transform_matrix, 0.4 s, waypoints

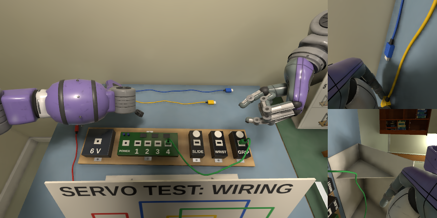R 315 -201 1034, -7 82 -58, -100 -9 0, 13, tips 15 27 124, 15 67 125, 6 44 74, -10 40 66. L 488 237 834, 1 69 -72, -100 2 0, 4, tips 15 -34 123, 16 -62 124, 7 -44 67, -10 -40 60. Base. Head 0 59. Camera 137 0 1339, 52 0 -86, 0 -100 0
right matrix: 0.052 -0.996 -0.069 0.315 -0.573 -0.086 0.815 -0.201 -0.818 -0.002 -0.575 1.034; gripper: 0.013; thumb: 0.015 0.027 0.124; index: 0.015 0.067 0.125; middle: 0.006 0.044 0.074; ring: -0.010 0.040 0.066
left matrix: -0.013 -1.000 0.013 0.488 -0.724 0.018 0.690 0.237 -0.690 -0.001 -0.724 0.834; gripper: 0.004; thumb: 0.015 -0.034 0.123; index: 0.016 -0.062 0.124; middle: 0.007 -0.044 0.067; ring: -0.010 -0.040 0.060
base: 0.000 0.000 0.000
head: 0.001 1.028

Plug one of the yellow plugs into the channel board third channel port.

right matrix: 0.052 -0.996 -0.069 0.315 -0.573 -0.086 0.815 -0.201 -0.818 -0.003 -0.575 1.034
left matrix: -0.013 -1.000 0.012 0.488 -0.724 0.018 0.689 0.237 -0.689 0.000 -0.724 0.857; gripper: 0.000; thumb: 0.016 -0.036 0.123; index: 0.016 -0.060 0.124; middle: 0.007 -0.045 0.064; ring: -0.010 -0.041 0.057
